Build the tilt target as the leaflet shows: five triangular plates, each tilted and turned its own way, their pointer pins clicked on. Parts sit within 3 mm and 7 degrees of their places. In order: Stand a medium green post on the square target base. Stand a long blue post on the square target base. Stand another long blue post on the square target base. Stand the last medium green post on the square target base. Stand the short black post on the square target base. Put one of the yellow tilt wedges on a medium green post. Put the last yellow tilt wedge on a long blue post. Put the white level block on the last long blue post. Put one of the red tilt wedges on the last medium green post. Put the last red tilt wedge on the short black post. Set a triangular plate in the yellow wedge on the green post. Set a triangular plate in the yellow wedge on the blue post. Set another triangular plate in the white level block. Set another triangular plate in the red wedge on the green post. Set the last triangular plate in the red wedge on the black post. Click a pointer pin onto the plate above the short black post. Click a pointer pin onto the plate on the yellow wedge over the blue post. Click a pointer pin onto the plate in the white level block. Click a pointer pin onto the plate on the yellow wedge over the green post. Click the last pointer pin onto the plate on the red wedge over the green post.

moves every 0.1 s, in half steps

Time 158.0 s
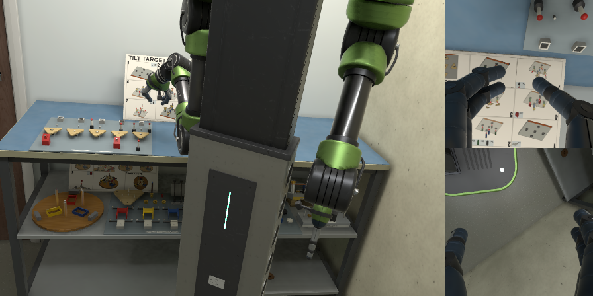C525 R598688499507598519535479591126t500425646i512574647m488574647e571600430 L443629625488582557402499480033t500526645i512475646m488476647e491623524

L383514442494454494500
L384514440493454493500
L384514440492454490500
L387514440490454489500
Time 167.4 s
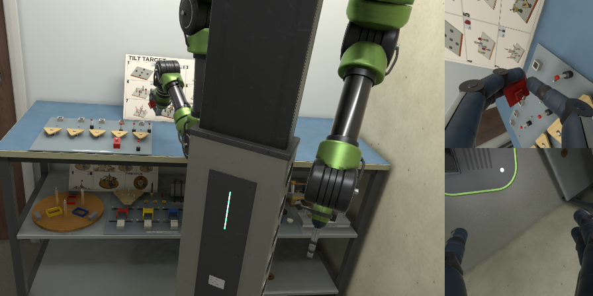C525 R598688499507598519535479591126t500425646i512574647m488574647e571600430 L447630619468553578525585453010t500517645i512497645m488483647e497622515

L602484541511504453500
L602482541507504452500
L602484541502502452500
L602484541498502451500
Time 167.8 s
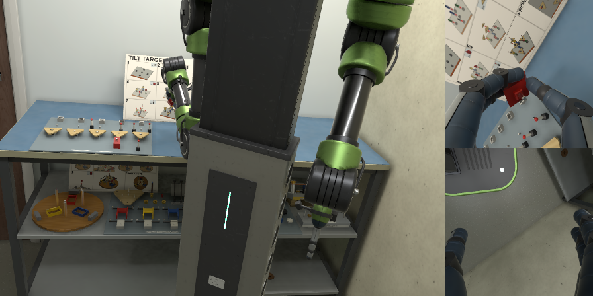C525 R598688499507598519535479591126t500425646i512574647m488574647e571600430 L463628625481555582545578458010t500517645i512497645m488483647e494623517

L604486542492500452500
L605484541490500453500
L607484540484498454500
L607486540480498457500t500490497i500501500m500514495
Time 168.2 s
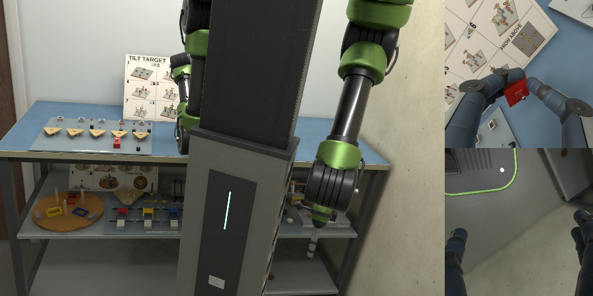C525 R598688499507598519535479591126t500425646i512574647m488574647e571600430 L484625633499562578568558455010t500517645i512497645m488483647e491623525

L609486541475496461500
L610488539471494463500
L613486539469492466500
L614488537466490469500
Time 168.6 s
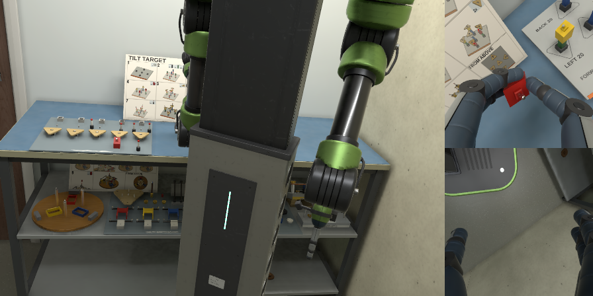C525 R598688500507598519535479591126t500425646i512574647m488574647e571600430 L503623640511573568581533451010t500516645i512497645m488483647e489623538

L616488538462488474500
L617490536462486478500
L618492535461482482500
L617494532459480486500
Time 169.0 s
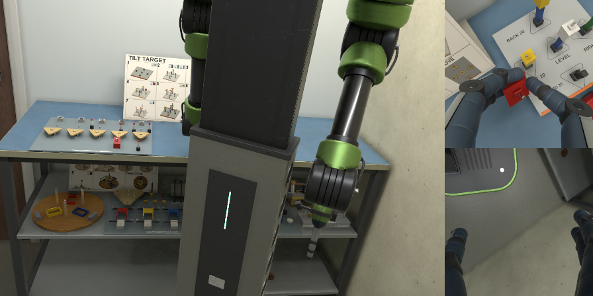C525 R598688500507598519535479591126t500425646i512574647m488574647e571600430 L524622646517584551588510454010t500516645i512497645m488483647e493620554

L617496532459480490500
L618498530458480495500
L619504529458480502500
L620508527460480507500
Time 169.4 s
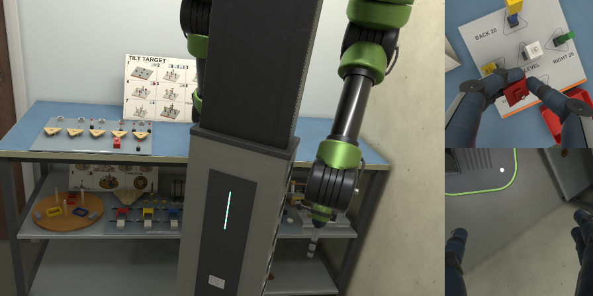C525 R598688500507598519535479591126t500425646i512574647m488574647e571600430 L545623652515594529594496465010t500516645i512497645m488483647e501613569

L623514526461482513500
L624522525461486516500
L612532522468490517500
L594542520476494515500
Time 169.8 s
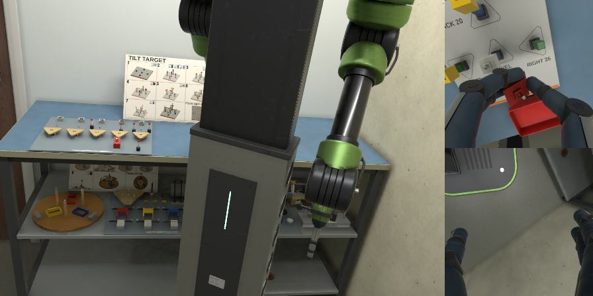C525 R598689500507598519535479591126t500425646i512574647m488574647e571600430 L566627656504600506597497475010t500516645i512497645m488483647e514602583

L565548518486498510500
L538546515
L516532508
hold
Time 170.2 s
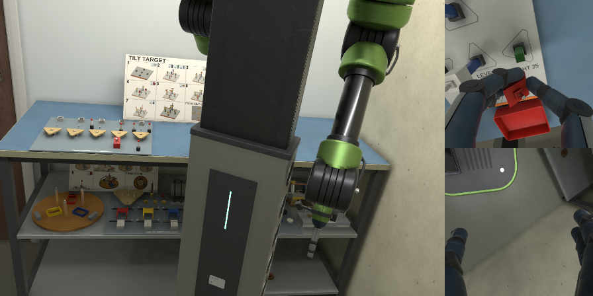C525 R598689500507598519535479591126t500425646i512574647m488574647e571599430 L575635659500600500597500476010t500516645i512497645m488483647e520595588

hold
hold
hold
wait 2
L497498498
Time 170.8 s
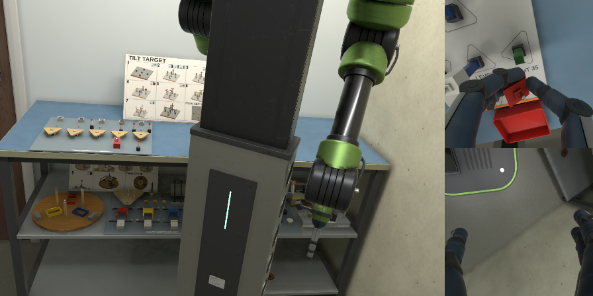C525 R598689500507598519535479591126t500425646i512574647m488574647e571600430 L575635659500600500597500476010t500516645i512497645m488483647e520596587

L495498497
hold
hold
hold
L502500508
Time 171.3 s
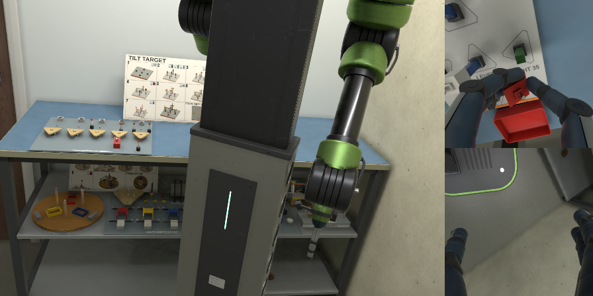C525 R598689500507598519535479591126t500425646i512574647m488574647e571599430 L575635659500600500597500476010t500516645i512497645m488483647e520596587

L504502517499500502500
L507508526498500503500
L508512531498502503500
L509514527498502503500
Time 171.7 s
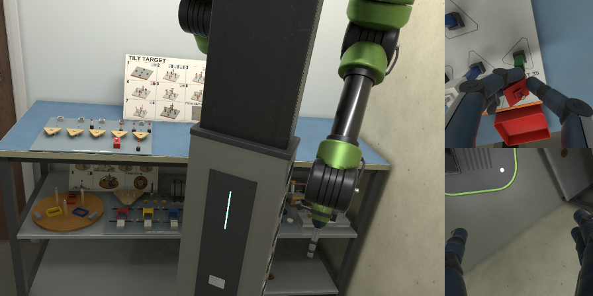C525 R598689500507598519535479591126t500425646i512574647m488574647e571600430 L576637663498600499597501475010t500516645i512497645m488483647e522591591

L505512518
L501508506
L500504500
hold
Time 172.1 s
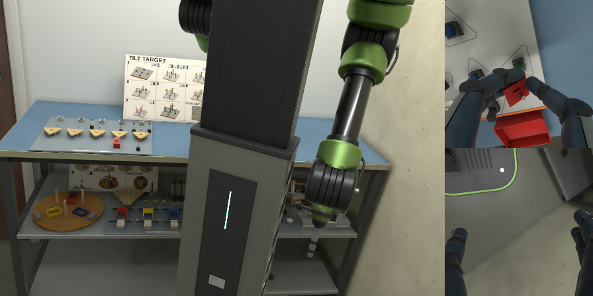C525 R598689500507598519535479591126t500425646i512574647m488574647e571599430 L577639666497600499597502475010t500516645i512497645m488483647e523588594

hold
hold
L499500497
L499502497
L499504497
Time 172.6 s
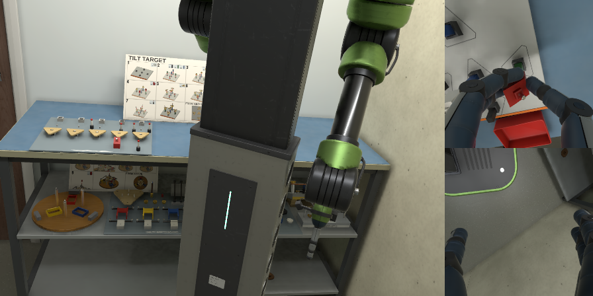C525 R598689500507598519535479591126t500425646i512574647m488574647e571599430 L577639666498600499597502475010t500516645i512497645m488483647e523589593

L498506499
L498506499
L498508499
L499510497
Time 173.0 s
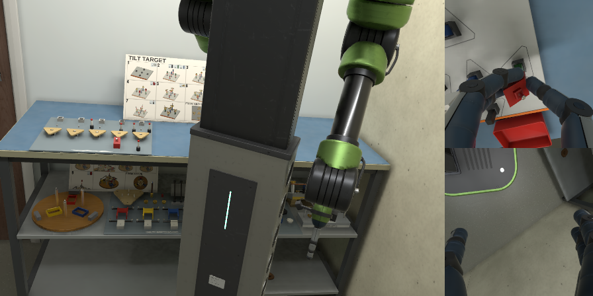C525 R598689500507598519535479591126t500425646i512574647m488574647e571599430 L577641666498600499597502475010t500516645i512497645m488483647e523588593

L499512497
L499514497
L498512499
L498512499
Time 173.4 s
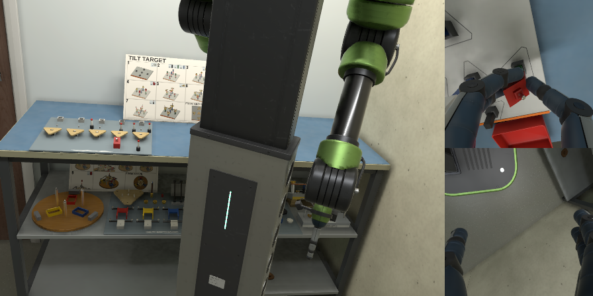C525 R598689500507598519535479591126t500425646i512574647m488574647e571599430 L577643666497600499597502475010t500516645i512497645m488482647e523589593

hold
hold
hold
hold
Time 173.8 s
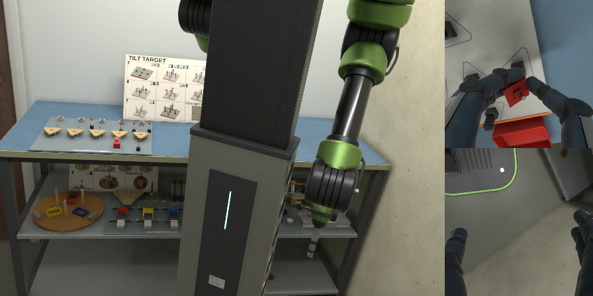C525 R598689499507598519535479591126t500425646i512574647m488574647e571600430 L577644666498600499597502475010t500516645i512497645m488482647e523588593

L498500499
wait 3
L498498499
hold
Li500501500m500515494
hold
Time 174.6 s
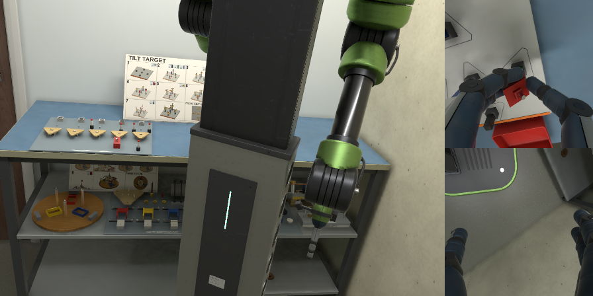C525 R598689500507598519535479591126t500425646i512574647m488574647e571600430 L577644666498600499597502475010t500516645i512497645m488483647e523588594

Lt500493497m500511496
Lt500498499i500500499m500503499
Lt500501500i500499500m500499500
Lt500502500i500497500m500498500
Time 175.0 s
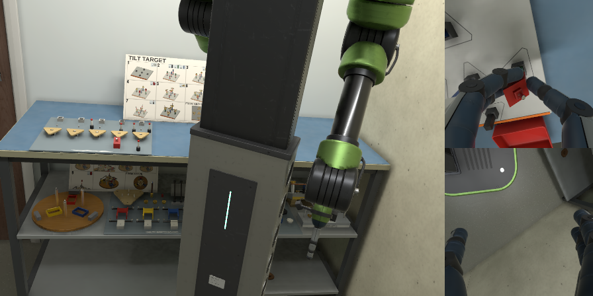C525 R598689500507598519535479591126t500425646i512574647m488574647e571599430 L577644666498600499597502475012t500518645i512496645m488481647e523588594

Lt500503500i500496500m500497500
Lt500505500i500494500m500496500
Lt500509501i500482501m500492500
Lt500506501i500483501m500495500
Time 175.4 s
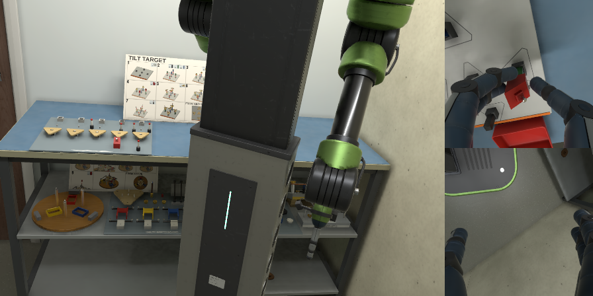C525 R598689500507598519535479591126t500425646i512574647m488574647e571599430 L577644666498600499597502475022t500522645i512490645m488477647e523588594

L499498497t500503500i500486501m500498500
hold
hold
hold
L499488497i500499500
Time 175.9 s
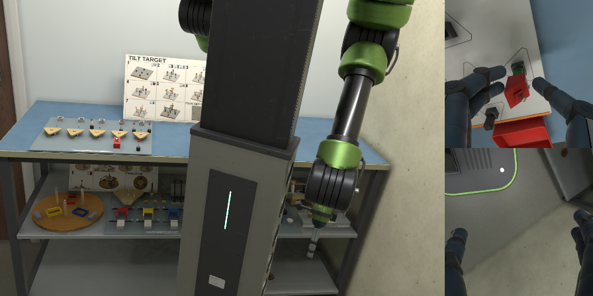C525 R598689500507598519535479591126t500425646i512574647m488574647e571599430 L577644666498600499597502475033t500525645i512476646m488475647e523588593

L498474496
L496450495
L488430492500498500500t500502500i500498500m500499499
L466416478500492500500
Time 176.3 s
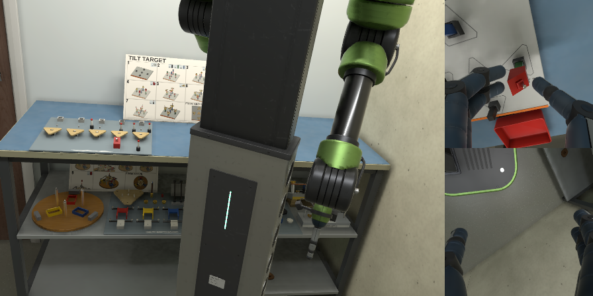C525 R598689500507598519535479591126t500425646i512574647m488574647e571599430 L576637665498600499597502475033t500526645i512475646m488475647e522589593

L438416463500486500500m500499500
L414432450501476498500
L396452441501468498500
L389474436500460500500
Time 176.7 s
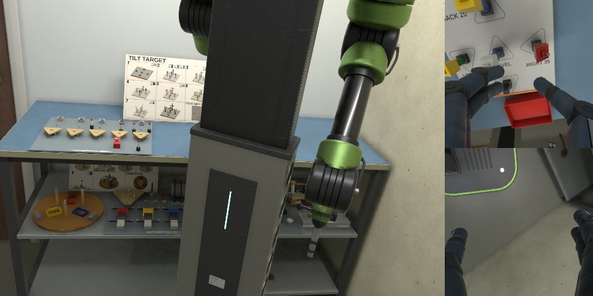C525 R598689500507598519535479591126t500425646i512574647m488574647e571599430 L564624658499600500599501487036t500527645i512474647m488474647e515599586

L385486434500456500500
L385496434500454500500
L385500434500454500500
L383506435500454500500
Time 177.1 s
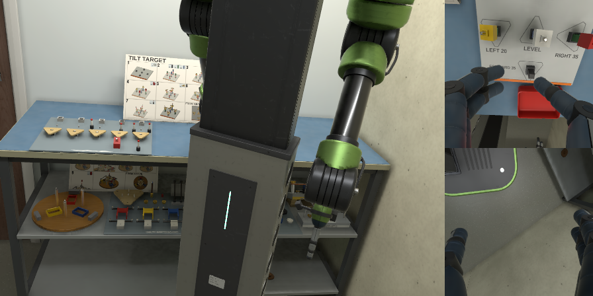C525 R598688500507598519535479591126t500425646i512574647m488574647e571600430 L546622648500600500599500511036t500527645i512474647m488474647e504611573

L383508435500454500500
L383512435500454500500
L384512433500454500500
L385514434500454500500
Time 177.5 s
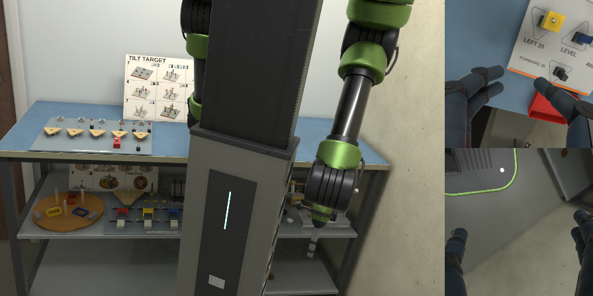C525 R598688500507598519535479591126t500425646i512574647m488574647e571600430 L524624635501600501591499541036t500527645i512474647m488474647e495618558

L384516436499454502500
L384518436499454502500
L384518436499454502500
L386520437500454500500
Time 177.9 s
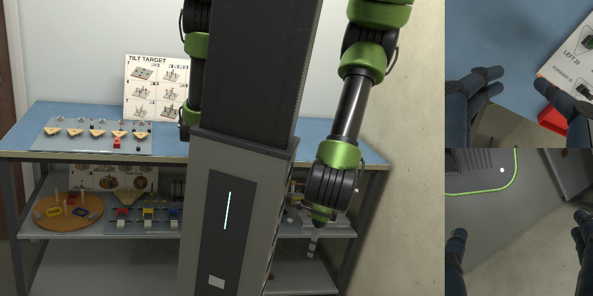C525 R598688500507598519535479591126t500425646i512574647m488574647e571600430 L503627624501600501576499565036t500527645i512474647m488474647e490622542

L386520437500456500500
L386520437501456503500
L386520437501454503500
L386522437499454502500
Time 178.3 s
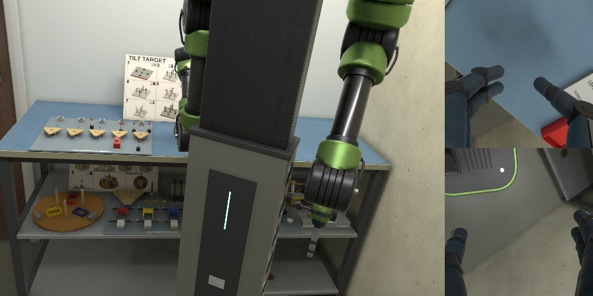C525 R598688499507598519535479591126t500425646i512574647m488574647e571600430 L483631612501600502556498583036t500527645i512474647m488474647e490623528

L385522439499454502500
L385522439499456502500
L385524439499454502500
L384524440499454502500
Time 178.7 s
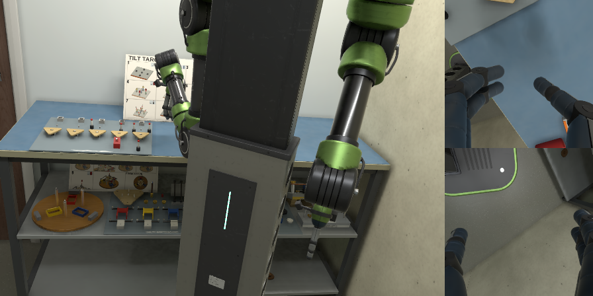C525 R598688499507598519535479591126t500425646i512574647m488574647e571600430 L463634601501600502531498595036t500527645i512474647m488474647e495623520

L384524440498454503500
L384524440498454503500
L384524440499456502500
L384524440499458502500
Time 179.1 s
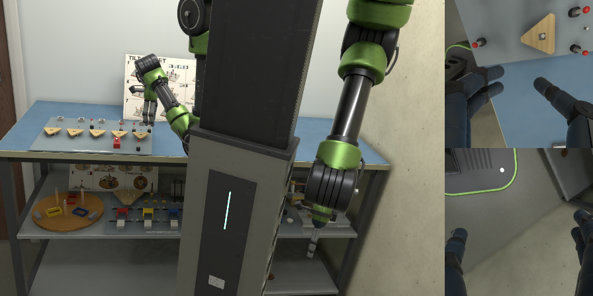C525 R598688499507598519535479591126t500425646i512574647m488574647e571600430 L443638590501600502504498600036t500527645i512474647m488474647e498623520

L386524441497464501500
L392524446496472502500
L402524452496480502500
L422524462
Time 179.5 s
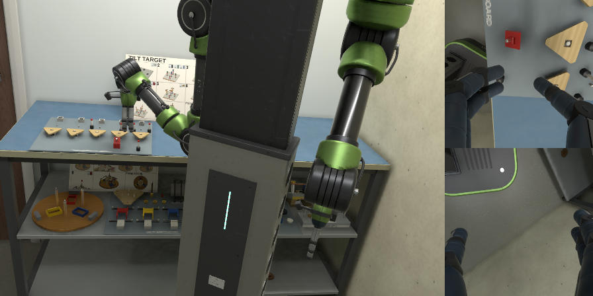C525 R598688499507598519535479591126t500425646i512574647m488574647e571600430 L425643580501600501485500599036t500527645i512474647m488474647e495623525

L443522473
L469514485499498502500
L485506493
hold
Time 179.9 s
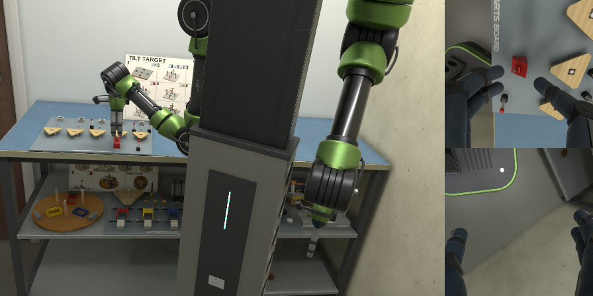C525 R597688499507598519535479591126t500425646i512574647m488574647e571600430 L417645577500600500483500599036t500527645i512474647m488474647e492623527

hold
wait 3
L503500499
L504500500
hold
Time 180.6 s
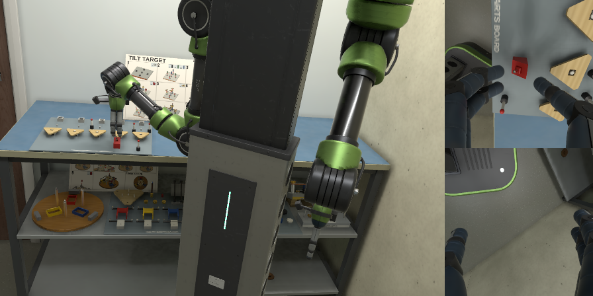C525 R598688499507598519535479591126t500425646i512574647m488574647e571600430 L417646577500600500483500598036t500527645i512474647m488474647e493623527

hold
hold
L499518502500502500500
L497536501
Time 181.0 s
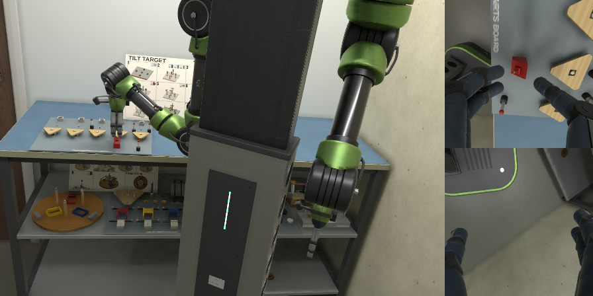C525 R598688499507598519535479591126t500425646i512574647m488574647e571600430 L417646577500600500483500599036t500527645i512474647m488474647e493623527

L498554499
L500560500
L500550500
L502534501
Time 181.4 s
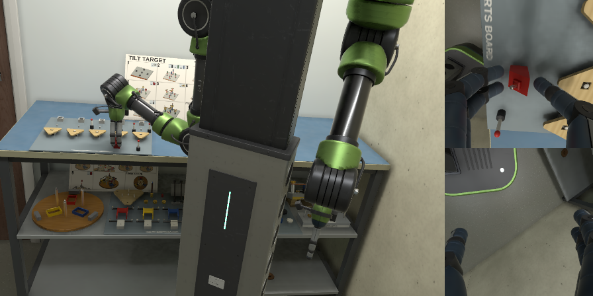C525 R598688499507598519535479591126t500425646i512574647m488574647e571600430 L417657577500600500484500599036t500527645i512474647m488474647e495623526

L500516500
hold
hold
Lt500497500i500504500m500504500
Lt500496500i500505500m500505500
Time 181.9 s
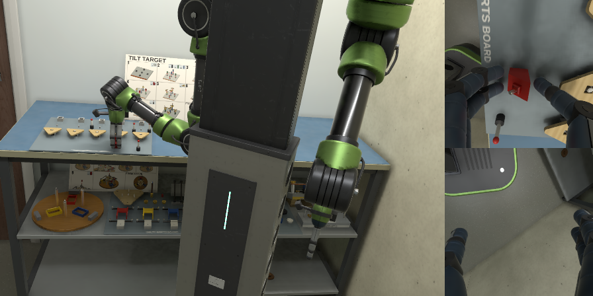C525 R598688499507598519535479591126t500425646i512574647m488574647e571600430 L417658577500600500484500599036t500527645i512474647m488474647e496623525

Lm500505500
Lt500496500i500505500m500505500
Lt500496500i500505500m500505500
Lt500496500i500505500m500505500
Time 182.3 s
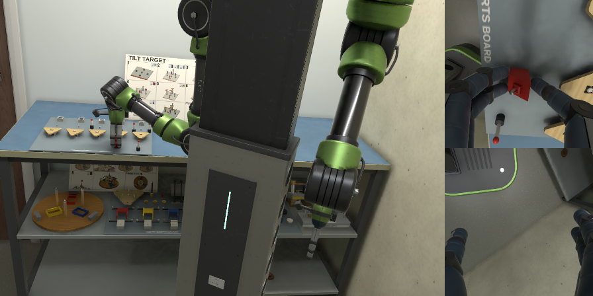C525 R598688499507598519535479591126t500425646i512574647m488574647e571600430 L417658577500600500484500599025t500522645i512480647m488480647e496623525

Lt500496500i500505500m500505500
Lt500501500i500502500m500502500
Lt500497499i500503499m500503499
Lt500492497i500506497m500507497
Lt500487496i500508497m500509497
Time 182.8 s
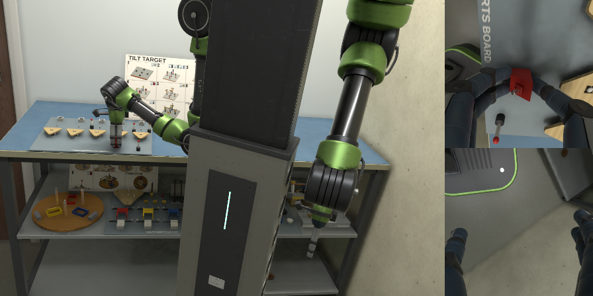C525 R598688499507598519535479591126t500425646i512574647m488574647e571600430 L417658577500600500484500599020t500520645i512483646m488483647e496623525

Lt500488496m500508497
Li500508497m500509497
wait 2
L503488499
L503478499503502502500
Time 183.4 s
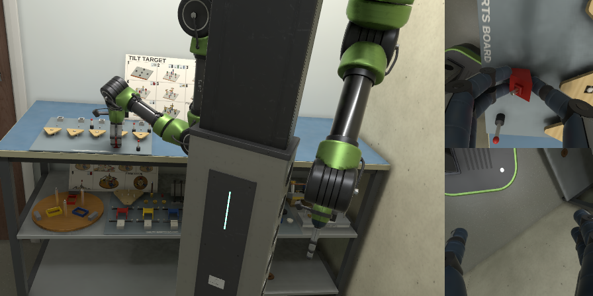C525 R598688499507598519535479591126t500425646i512574647m488574647e571600430 L417658577500600500484500599019t500519645i512483646m488483647e496623525

L504466500510504506500
L508460503519506512500
L513454509524512518500
L521450516529518521500
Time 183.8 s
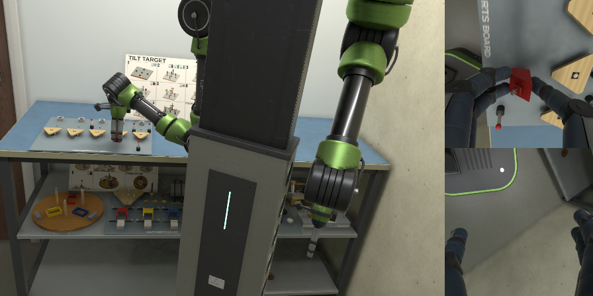C525 R597688499507598519535479591126t500425646i512574647m488574647e571600430 L418652578495600507486493599019t500519645i512483646m488483647e500623524

L528454520528526523500
L531460522527532522500
L530468524522536521500
L530472524519538522500
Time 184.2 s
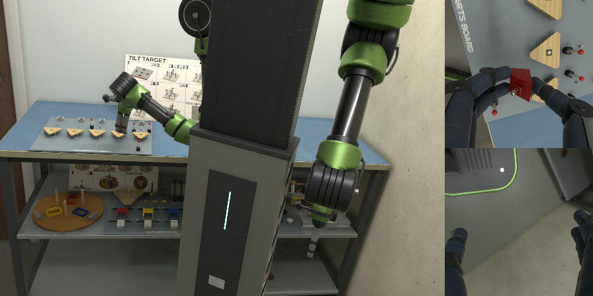C525 R598688499507598519535479591126t500425646i512574647m488574647e571600430 L422644582484595527508474596019t500519645i512483646m488483647e507622522

L530478524518538521500
L529482521515540521500
L529484521513540520500
L528486520510542521500
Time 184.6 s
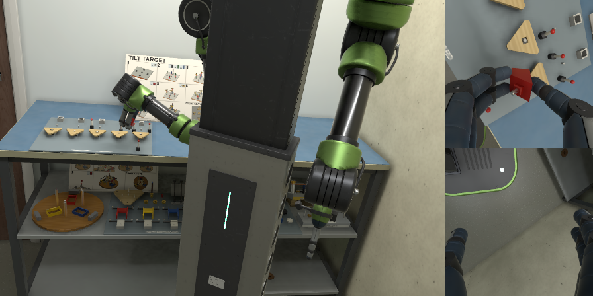C525 R598688499507598519535479591126t500425646i512574647m488574647e571600430 L427640586479589540534469589019t500519645i512483646m488483647e510621521

L528486520510542521500
L528488520509542523500
L528488520509540523500
L528490520509540523500
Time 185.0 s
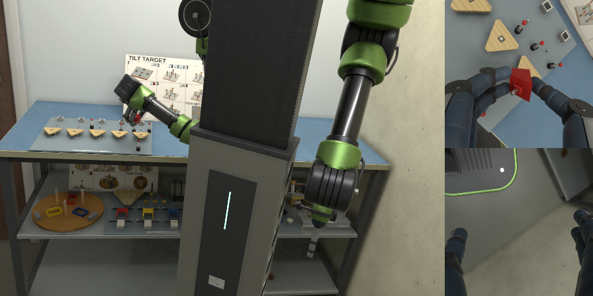C525 R598688499507598519535479591126t500425646i512574647m488574647e571600430 L432638590478584550559471575019t500519645i512483646m488483647e511621520

L530490519509540523500
L530490519508540524500
L530490519508540524500
L530492519510540525500
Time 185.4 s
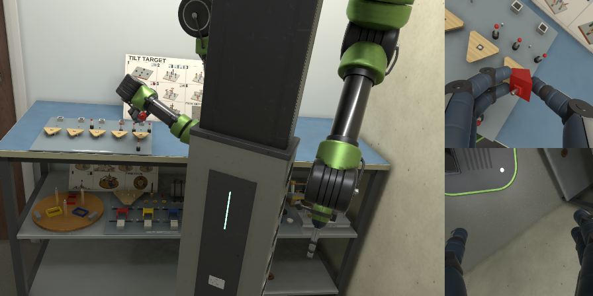C525 R598688499507598519535479591126t500425646i512574647m488574647e571600430 L437636594479579558577477559019t500519645i512483646m488483647e511621519

L532492520510540525500
L532494520510538525500
L532492520507538526500
L532494520509538527500
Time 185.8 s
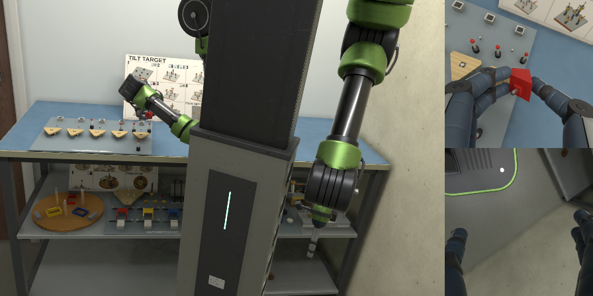C525 R598688499507598519535479591126t500425646i512574647m488574647e571600430 L443634598483571568593489535019t500519645i512483646m488483647e511621518

L532492520509538527500
L535494520509538527500
L535494520509538527500
L535494520508538529500
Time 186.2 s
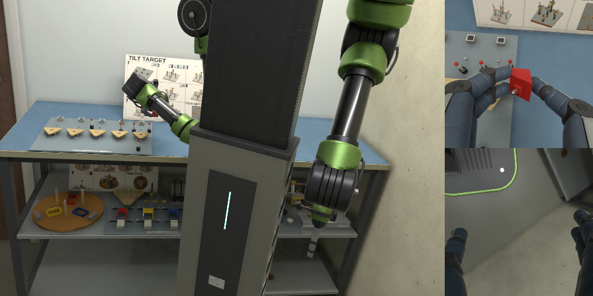C525 R598688499507598519535479591126t500425646i512574647m488574647e571600430 L449633602487565575599504513019t500519645i512483646m488483647e510621517

L535494520508536529500
L535496520508536529500
L535496520508536529500
L536496521508536529500
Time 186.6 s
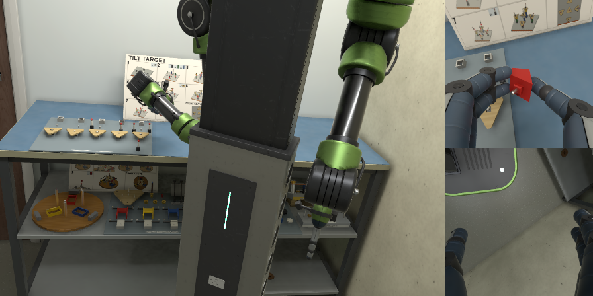C525 R598688499507598519535479591126t500425646i512574647m488574647e571600430 L455632605493560580597522491019t500519645i512483646m488483647e509621515

L536496521509536530500
L536496521509536530500
L538496519508536531500
L538496519508536531500
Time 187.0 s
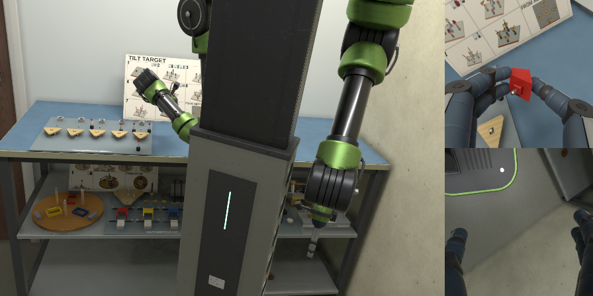C525 R598688499507598519535479591126t500425646i512574647m488574647e571600430 L462632609501555584587540473019t500519645i512483646m488483647e507621513

L538496519508534531500
L536496521508534531500
L538496519508534531500
L538498519508534531500
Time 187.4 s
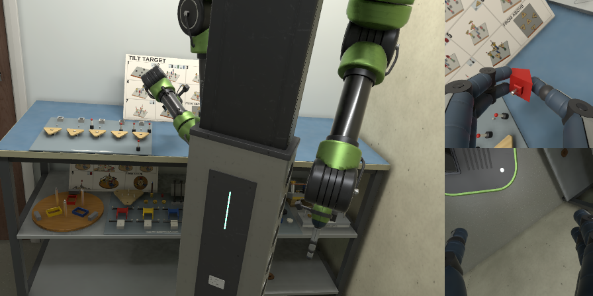C525 R598688499507598519535479591126t500425646i512574647m488574647e571600430 L468631613508552585570558458019t500519645i512483646m488483647e504621511

L538498519508534531500
L539498520507534533500
L539498520507534533500
L540498519507534533500
